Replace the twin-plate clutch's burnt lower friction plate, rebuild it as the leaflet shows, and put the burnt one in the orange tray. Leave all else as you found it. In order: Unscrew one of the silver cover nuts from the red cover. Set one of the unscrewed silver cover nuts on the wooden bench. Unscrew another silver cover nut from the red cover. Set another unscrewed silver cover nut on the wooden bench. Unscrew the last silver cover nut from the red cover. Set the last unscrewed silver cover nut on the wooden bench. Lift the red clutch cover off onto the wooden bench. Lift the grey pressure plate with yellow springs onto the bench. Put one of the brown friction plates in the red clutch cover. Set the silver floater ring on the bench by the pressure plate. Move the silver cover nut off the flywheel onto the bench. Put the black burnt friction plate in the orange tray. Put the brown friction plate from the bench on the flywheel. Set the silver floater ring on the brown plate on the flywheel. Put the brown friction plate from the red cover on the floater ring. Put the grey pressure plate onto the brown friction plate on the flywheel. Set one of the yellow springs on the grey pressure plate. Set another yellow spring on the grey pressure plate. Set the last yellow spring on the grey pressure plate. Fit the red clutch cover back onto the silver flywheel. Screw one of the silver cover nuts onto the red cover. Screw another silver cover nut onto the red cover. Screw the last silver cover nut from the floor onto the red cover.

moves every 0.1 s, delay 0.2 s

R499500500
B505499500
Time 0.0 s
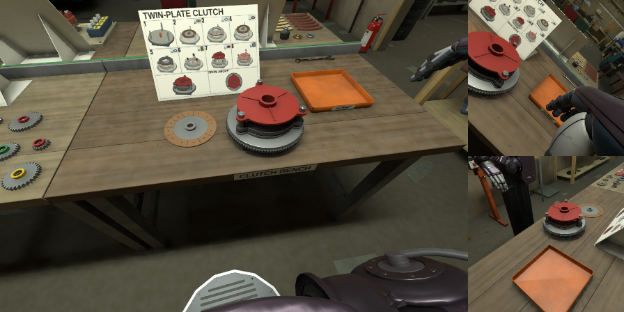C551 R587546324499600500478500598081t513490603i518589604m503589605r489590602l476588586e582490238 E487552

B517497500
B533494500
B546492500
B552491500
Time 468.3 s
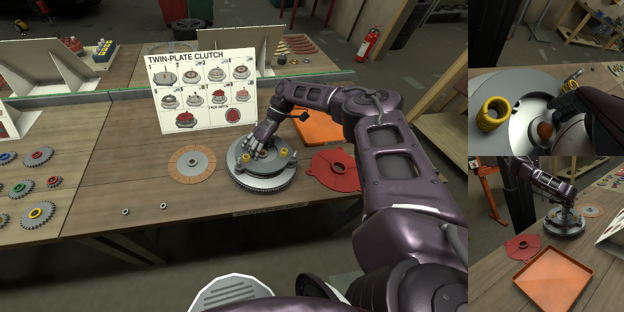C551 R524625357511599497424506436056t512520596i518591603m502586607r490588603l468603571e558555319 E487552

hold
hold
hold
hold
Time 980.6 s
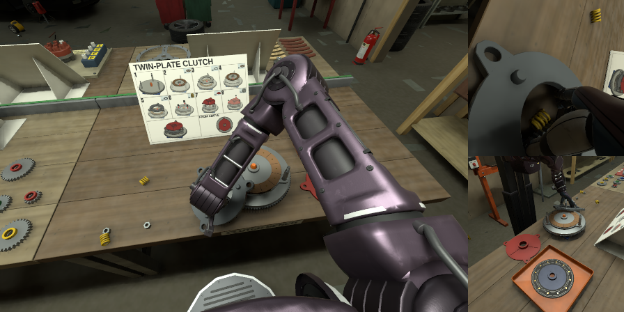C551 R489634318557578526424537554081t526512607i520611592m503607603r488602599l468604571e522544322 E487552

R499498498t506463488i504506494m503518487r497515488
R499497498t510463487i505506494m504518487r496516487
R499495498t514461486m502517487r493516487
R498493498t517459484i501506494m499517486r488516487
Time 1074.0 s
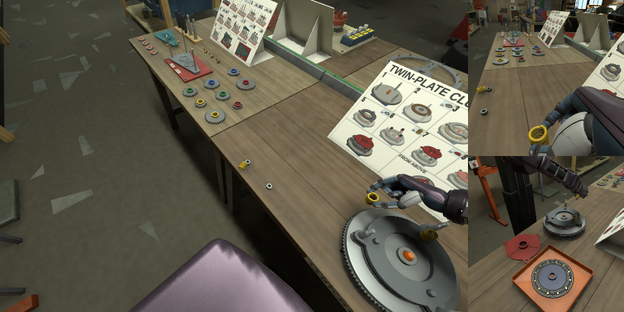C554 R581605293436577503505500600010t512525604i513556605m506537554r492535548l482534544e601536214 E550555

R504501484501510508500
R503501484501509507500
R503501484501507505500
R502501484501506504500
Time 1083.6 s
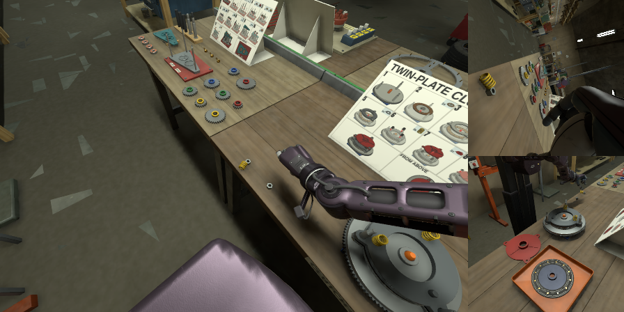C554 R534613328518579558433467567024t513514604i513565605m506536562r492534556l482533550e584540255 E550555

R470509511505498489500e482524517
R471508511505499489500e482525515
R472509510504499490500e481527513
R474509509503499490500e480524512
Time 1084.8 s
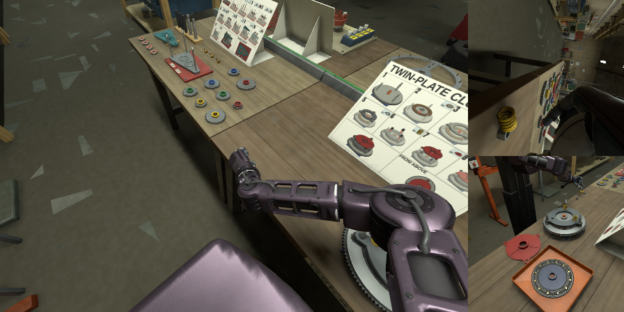C554 R506629339547558567420495560024t513514604i513565605m506536562r492534556l482533550e558571272 E550555

hold
R500500499500500500500
hold
hold
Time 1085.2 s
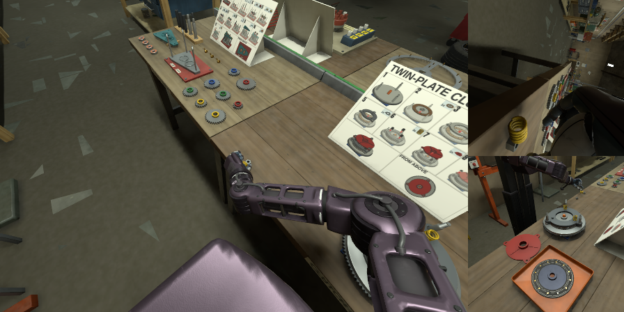C554 R505632340550555567420500560024t513514604i513565605m506536562r492534556l482533550e555575271 E550555

hold
hold
R500500500
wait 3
R500502499500499500500t500503500i500497500
R500503499500498500500t500508499i501492499m500500498r500500498l501500499e503507496
R500505499500497500500t500503500i500497500m499500500r499500500l501500500e504511494
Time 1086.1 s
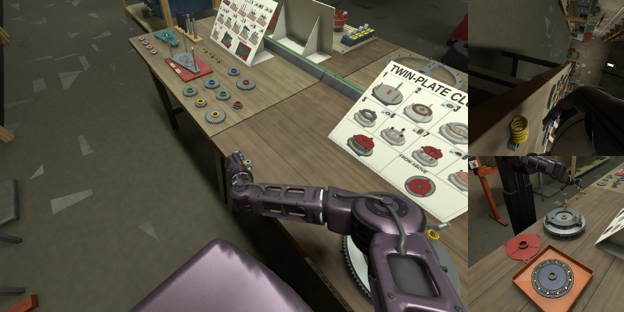C554 R505632340550556567420499560024t513514604i513565605m506536562r492534556l482533550e555575271 E550555

R500507499500496500500t500498500i500502500m500500501l500500501e504511493
R500509499500495500500m500500501r500500501l500500501e504511493
R499510498500495500500e503511493
R499509498500496500500e503511493
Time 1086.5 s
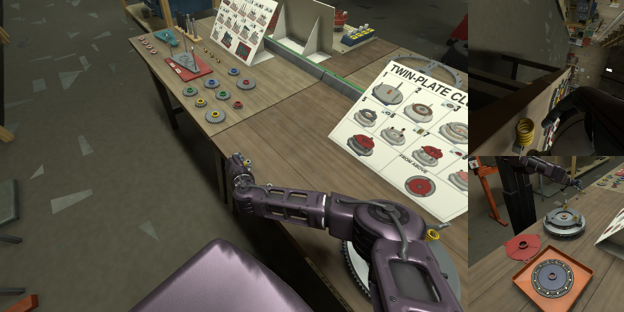C554 R505635339546556569417499555021t513516604i513563605m505536562r491534555l482533550e557580268 E550555

R500508498500496500500e503510493
R500506499500497500500e503510493
R500504499500498500500e502508494
hold
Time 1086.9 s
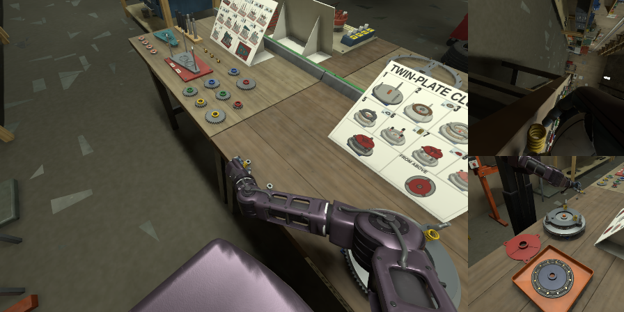C554 R504639339542556572414500551022t513515604i513563605m505536562r492534556l482533550e558584266 E550555

hold
hold
Rt500511500i500489500
R500500500t500504500i500496500
Rt500503500i500497500
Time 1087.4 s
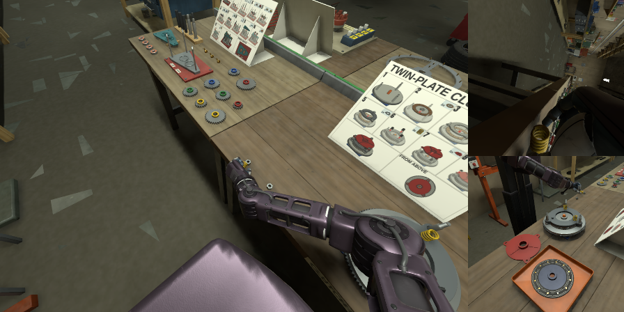C554 R504639339541556572413499550022t513515604i513563605m505536562r492534556l482533550e559585265 E550555

Rt500503500i500495500
Rt500503500i500495500
Rt500503500
Ri500496499
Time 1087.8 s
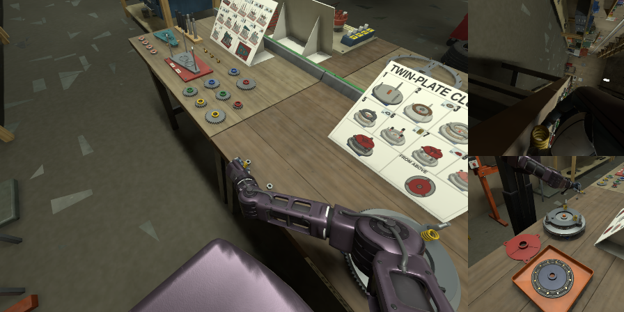C554 R504639339541556572413499550012t513522604i513556606m505536562r492534556l482533550e559585265 E550555

Rt500508498i501491497m500500498r500500498l500500499
Rt501514496i502486495m500500497l500500498
Rt501515495i502486495r500500497l501500498
Rt501515496i502486496m500500497l501500498
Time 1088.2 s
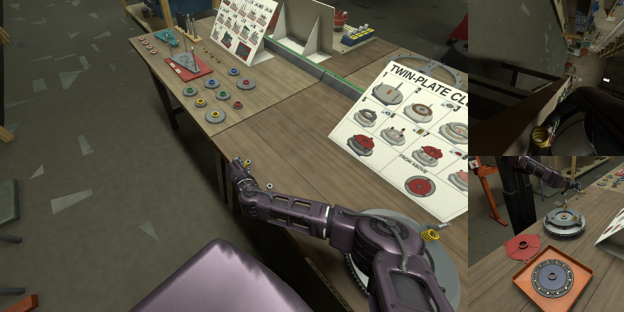C554 R504639339541556572413499550010t513522604i513554605m505536561r492534555l482533549e559585265 E550555

Rr500500498l501500498
Rm500500497r500500498l500500498
Rr500500498l500500498
hold
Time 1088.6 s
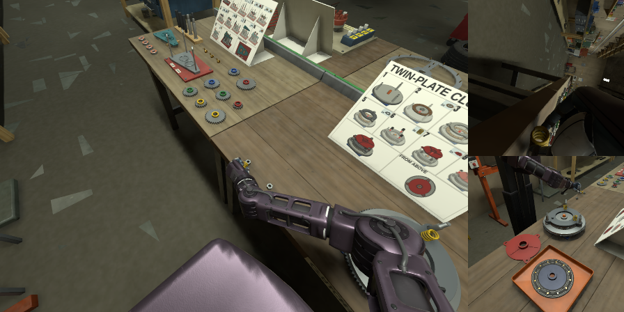C554 R504639339541556572413499550009t513523604i513553605m505537558r492534552l483533547e559585265 E550555

Rm500500498r500500498l500500498
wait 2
R500495499m500501498r500501498l500501499
R500489498e506499497
R500484497e508501495
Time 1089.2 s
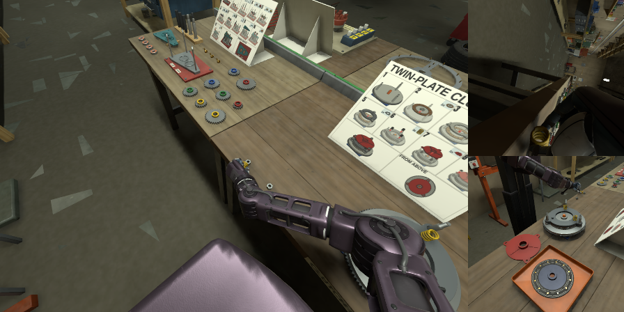C554 R504639339541556572413499550009t513523604i513553605m506537555r492533549l482533544e559585265 E550555

R501482496e509502494
R501479496e509501494
R502478496499500500500r499501499l500501499e509500494
R503479496498500501500e509499494
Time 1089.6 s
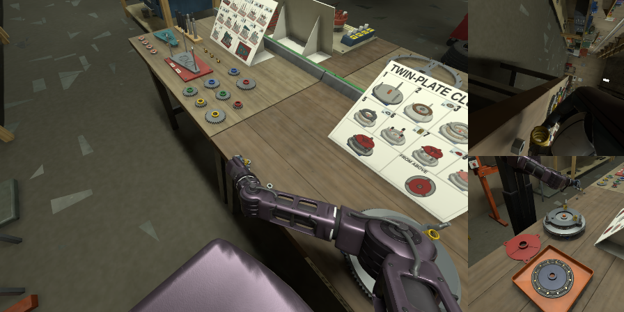C554 R505631337541556572413499550010t513523604i513553605m506538553r492534548l482534543e562585263 E550555

R505479496498501502500e509499494
R507478495497501502500e510498494
R510478493496501502500e512498493
R513480491495502503500e514498491
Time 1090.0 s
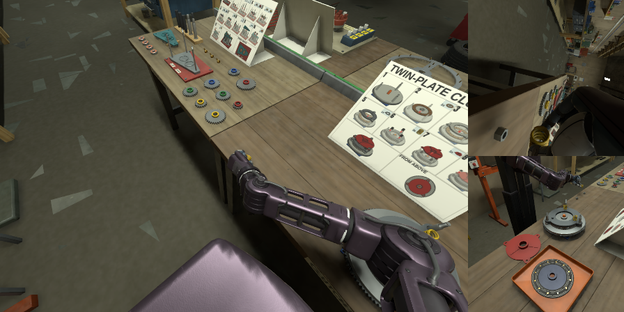C554 R506624336540559570414499551010t513523604i513553605m506538553r491535547l482535543e565585261 E550555

R515484491494502503500e513500489
R510491494496501502500
hold
hold
